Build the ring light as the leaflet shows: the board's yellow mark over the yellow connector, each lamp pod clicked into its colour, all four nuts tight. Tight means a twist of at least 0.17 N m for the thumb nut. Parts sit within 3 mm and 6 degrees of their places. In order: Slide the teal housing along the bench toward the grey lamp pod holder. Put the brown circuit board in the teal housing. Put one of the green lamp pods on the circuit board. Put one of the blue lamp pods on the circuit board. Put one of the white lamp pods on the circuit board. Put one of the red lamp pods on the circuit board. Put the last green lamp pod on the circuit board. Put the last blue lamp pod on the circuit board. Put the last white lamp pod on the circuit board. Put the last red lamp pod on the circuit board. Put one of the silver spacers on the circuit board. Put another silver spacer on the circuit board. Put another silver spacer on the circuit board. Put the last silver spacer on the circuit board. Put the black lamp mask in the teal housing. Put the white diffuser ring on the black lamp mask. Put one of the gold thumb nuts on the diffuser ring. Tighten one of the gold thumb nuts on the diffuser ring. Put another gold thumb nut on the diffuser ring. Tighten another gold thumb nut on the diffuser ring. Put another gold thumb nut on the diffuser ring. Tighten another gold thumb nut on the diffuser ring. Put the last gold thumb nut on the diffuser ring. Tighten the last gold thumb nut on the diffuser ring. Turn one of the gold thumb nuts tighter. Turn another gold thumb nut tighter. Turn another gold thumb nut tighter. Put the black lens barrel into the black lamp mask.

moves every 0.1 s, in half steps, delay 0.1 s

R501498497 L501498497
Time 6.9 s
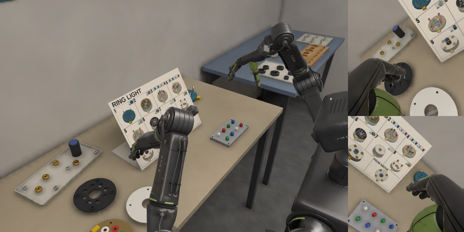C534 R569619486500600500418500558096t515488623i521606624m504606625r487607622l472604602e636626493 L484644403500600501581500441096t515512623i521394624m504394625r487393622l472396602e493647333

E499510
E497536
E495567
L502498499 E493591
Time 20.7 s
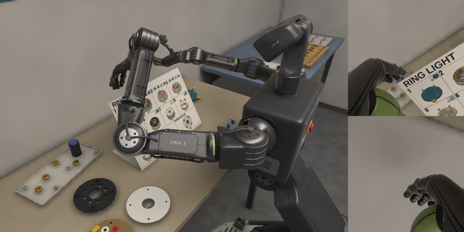C534 R481624584438471573435571473071t515504625i521590625m504589625r488590622l473592608e599636552 L462612462500600501581500441096t515512623i521394624m504394625r487393622l472396602e471615392

R546564516398540498500e494478502
R547554518406544503500e501472504
R549546517415546504500e502472506
R546534514421548507500e503474505
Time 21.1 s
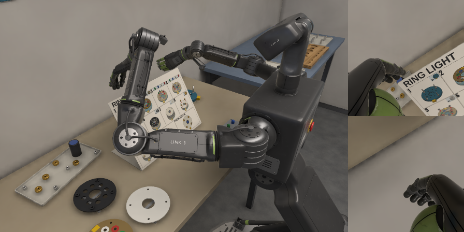C534 R492640588464533587422541452071t515504625i521590625m504589625r488590622l473592608e598632552 L462612462500600500581500441096t515512623i521394624m504394625r487393622l472396602e471615392

R544524510427548508500e505474504
R542516507433546509500e508474504
R540512504437546508500e508476504
R536504502443544506500e507478503
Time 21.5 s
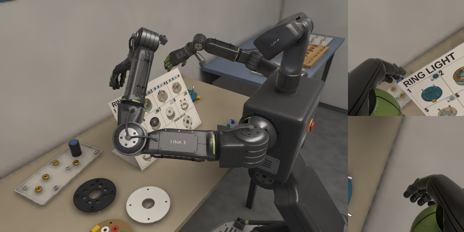C534 R502648590489575565406513469071t515504625i521590625m504589625r488590622l473592608e601626553 L462612462500600500581500441096t515512623i521394624m504394625r487393622l472396602e471615392

R533498501449542507500e507480503
R529496499453540506500
R523494498457536506500e506486501
R520490498462532505500
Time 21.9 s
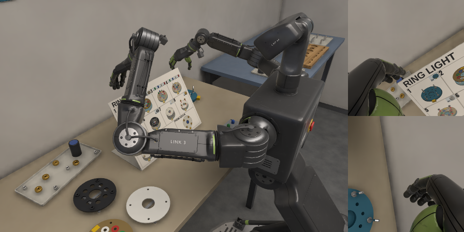C534 R509649589500594533400501497071t515504625i521590625m504589625r488590622l473592608e603622554 L462612462500600501581500441096t515512623i521394624m504394625r487393622l472396602e471615392

R518488497467528506500e504488502
R515488497472524505500
R512490496478520503500e501490502
R509492496482516503500
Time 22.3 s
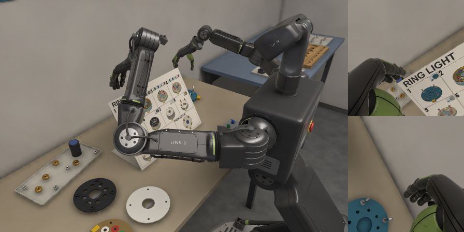C534 R513647588500600509402499518071t515504625i521590625m504589625r488590622l473592608e604619554 L462612462500600500581500441096t515512623i521394624m504394625r487393622l472396602e471615392

R508494497487512502500
R506496498493506500500
R503494498497502500500
hold
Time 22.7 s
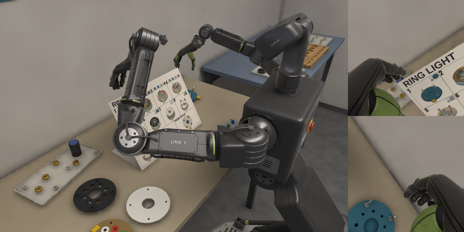C534 R514646588500600501403500525071t515504625i521590625m504589625r488590622l473592608e605618555 L462612462500600500581500441096t515512623i521394624m504394625r487393622l472396602e471615392

hold
R499500498500500500500
R494504499
R490512500
R481526504
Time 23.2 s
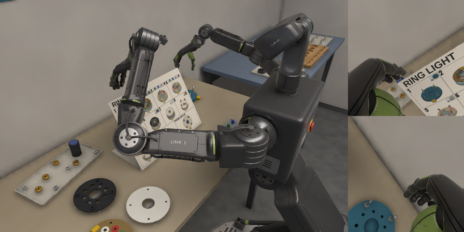C534 R513647588500600500403500526071t515504625i521590625m504589625r488590622l473592608e604618554 L462612462500600500581500441096t515512623i521394624m504394625r487393622l472396602e471615392

R473542510
R465556513
R459564512e453518489
R465562510
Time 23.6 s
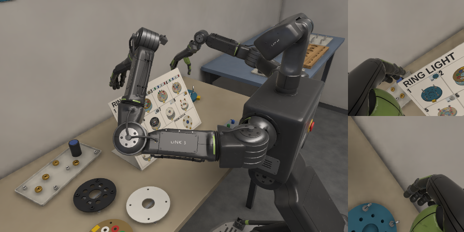C534 R507656590500600500403500525071t515504625i521590625m504589625r488590622l473592608e598622553 L462612462500600500581500441096t515512623i521394624m504394625r487393622l472396602e471615392

R477556509
R486552505
R491548501
R496550501
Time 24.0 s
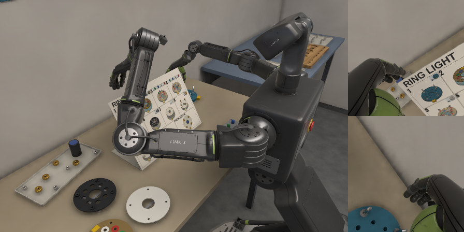C534 R501670592500600500403500525071t515504625i521590625m504589625r488590622l473592608e591626551 L462612462500600500581500441096t515512623i521394624m504394625r487393622l472396602e471615392

R499548498
R499534496
R500520497
R500508497
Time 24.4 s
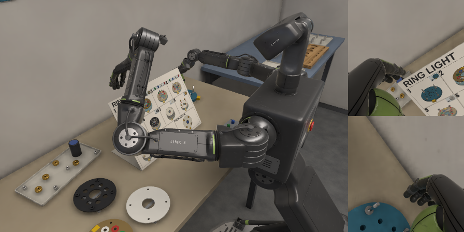C534 R500680593500600500403500525071t515504625i521590625m504589625r488590622l473592608e590631550 L462612462500600500581500441096t515512623i521394624m504394625r487393622l472396602e471615392

hold
hold
R502496499
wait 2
R502502496
